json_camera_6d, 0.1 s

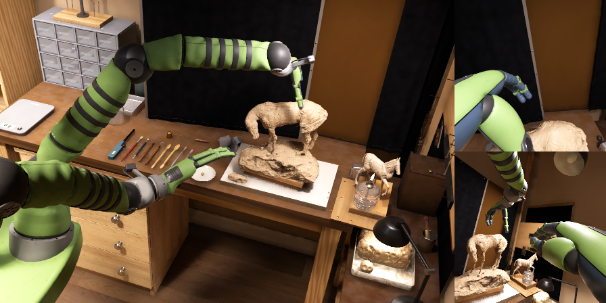R -63 65 1315, 50 15 85, 72 -63 -31, 23, tips 31 103 118, 25 139 133, 5 144 139. L 225 -188 1519, 34 65 68, -4 74 -68, 116, tips 15 25 142, 23 -107 143, 6 -107 144. Camera 1895, 5 -80 -59
{"right": {"position": [-0.063, 0.065, 1.315], "rotation": [-0.486, -0.766, 0.421, 0.715, -0.625, -0.312], "gripper": 0.023, "thumb": [0.031, 0.103, 0.118], "index": [0.025, 0.139, 0.133], "middle": [0.005, 0.144, 0.139]}, "left": {"position": [0.225, -0.188, 1.519], "rotation": [0.941, -0.200, -0.273, -0.040, 0.735, -0.677], "gripper": 0.116, "thumb": [0.015, 0.025, 0.142], "index": [0.023, -0.107, 0.143], "middle": [0.006, -0.107, 0.144]}}

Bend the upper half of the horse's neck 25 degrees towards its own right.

{"right": {"position": [-0.045, 0.058, 1.377], "rotation": [-0.580, -0.668, 0.467, 0.651, -0.724, -0.227], "gripper": 0.023, "thumb": [0.031, 0.102, 0.118], "index": [0.025, 0.139, 0.132], "middle": [0.005, 0.144, 0.139]}, "left": {"position": [0.227, -0.185, 1.523], "rotation": [0.941, -0.200, -0.273, -0.040, 0.735, -0.677], "gripper": 0.116, "thumb": [0.015, 0.025, 0.143], "index": [0.023, -0.107, 0.143], "middle": [0.006, -0.106, 0.144]}}
